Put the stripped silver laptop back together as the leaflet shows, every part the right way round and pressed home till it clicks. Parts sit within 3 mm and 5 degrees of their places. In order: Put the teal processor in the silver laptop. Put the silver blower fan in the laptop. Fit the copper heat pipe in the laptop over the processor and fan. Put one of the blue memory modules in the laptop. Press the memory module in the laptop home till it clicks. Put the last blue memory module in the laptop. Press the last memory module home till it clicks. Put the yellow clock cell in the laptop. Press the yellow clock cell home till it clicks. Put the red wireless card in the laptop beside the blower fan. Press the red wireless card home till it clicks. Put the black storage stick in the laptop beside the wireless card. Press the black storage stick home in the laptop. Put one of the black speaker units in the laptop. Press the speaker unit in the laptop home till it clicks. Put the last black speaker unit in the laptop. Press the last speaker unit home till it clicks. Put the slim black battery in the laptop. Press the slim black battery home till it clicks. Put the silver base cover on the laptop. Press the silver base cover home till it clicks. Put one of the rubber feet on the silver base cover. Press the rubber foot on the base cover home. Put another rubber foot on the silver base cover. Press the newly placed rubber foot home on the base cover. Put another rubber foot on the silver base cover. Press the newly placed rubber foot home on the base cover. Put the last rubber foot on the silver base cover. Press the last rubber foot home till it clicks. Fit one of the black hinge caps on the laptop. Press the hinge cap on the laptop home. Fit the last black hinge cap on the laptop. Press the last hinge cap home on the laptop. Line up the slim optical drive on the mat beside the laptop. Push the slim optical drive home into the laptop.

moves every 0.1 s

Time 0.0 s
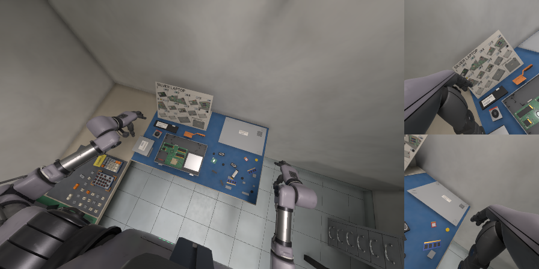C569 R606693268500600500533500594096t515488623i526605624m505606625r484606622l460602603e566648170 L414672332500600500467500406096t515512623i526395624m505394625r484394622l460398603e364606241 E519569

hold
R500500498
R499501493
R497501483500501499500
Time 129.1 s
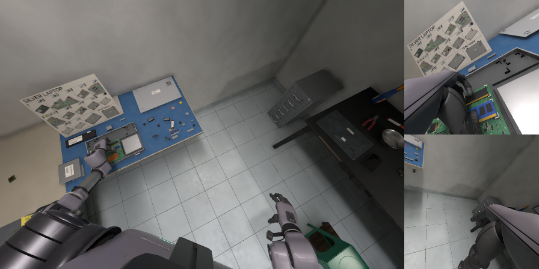C569 R586681228500600500532500595096t515488623i526605624m505606625r484606622l460602603e565617126 L350718316497599512560511421020t515478609i523430610m505456574r489460566l473462559e380627225 E519569

L501505506
L500507501
L499507500
L500507499
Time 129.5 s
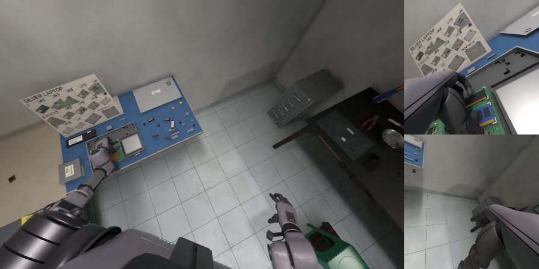C569 R586681228500600500532500595096t515488623i526605624m505606625r484606622l460602603e565617126 L350719317494599512560514421020t515478607i523430610m505456574r489460566l473462559e383629227 E519569

Lt500499501
hold
L500505500500500501500
Lt500500504
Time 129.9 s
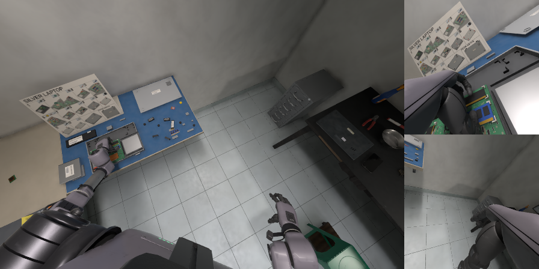C569 R586681228500600500532500595096t515488623i526605624m505606625r484606622l460602603e565617126 L350720317494599512560513421019t516477606i523430610m505456574r489460566l473462559e383629227 E519569

hold
hold
L500493501t499504504i500497500
L501482501t499505504
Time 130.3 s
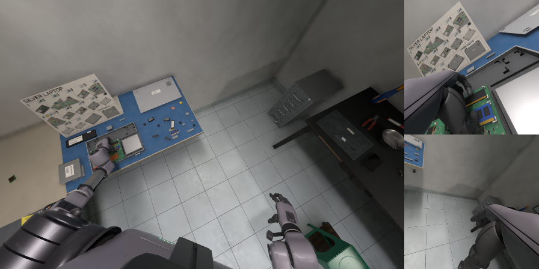C569 R586681228500600500532500595096t515488623i526605624m505606625r484606622l460602603e565617126 L350719317494599511560512421020t516478609i523429610m505456574r489460566l473462559e382628226 E519569

L507473504
L518473506500501500500t500501499
L535482509499502500500
L549492513499502499500t500499498
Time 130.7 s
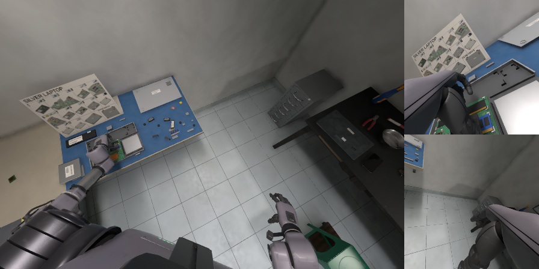C569 R586681228500600500532500595096t515488623i526605624m505606625r484606622l460602603e565616126 L357709319494599512559513420025t515482609i523427610m505456574r489460566l473462559e377623223 E519569

L559498516498503499500
L561500517498503499500
L561500518498503499500
L562500518498503499500
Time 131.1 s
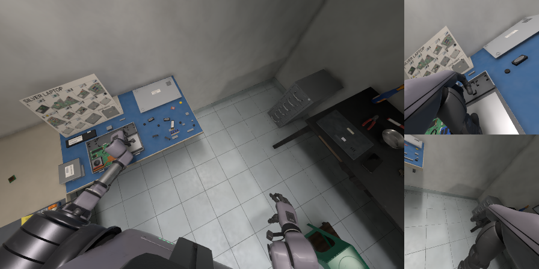C569 R586681228500600500532500595096t515488623i526605624m505606625r484606622l460602603e565617126 L382708326495599509556511418024t515481608i523427610m505456574r489460566l473462559e390635224 E519569

L561500518498503499500
L562500518498503499500
L562500518498503499500
L563500518498503499500
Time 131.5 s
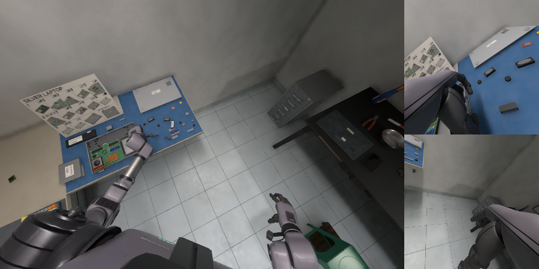C569 R586681228500600500532500595096t515488623i526605624m505606625r484606622l460602603e564617126 L404708332497600507553508415024t515481608i523427610m505456574r489460566l473462559e411645229 E519569

L562500518498503499500
L561500517498503499500
L562500517498503499500
L561500517498503499500
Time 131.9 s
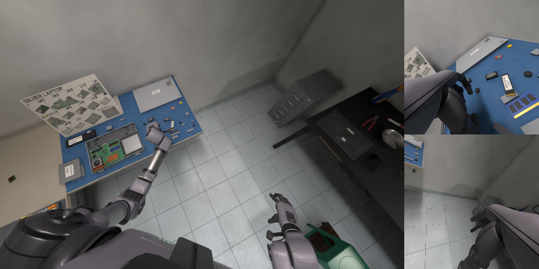C569 R586681228500600500532500595096t515488623i526605624m505606625r484606622l460602603e564617126 L433708340498600504549504413024t515481608i523427610m505456574r489460566l473462559e433649237 E519569

L558502517499503499500
L552504515499503499500
L537512510499502499500
L521517506
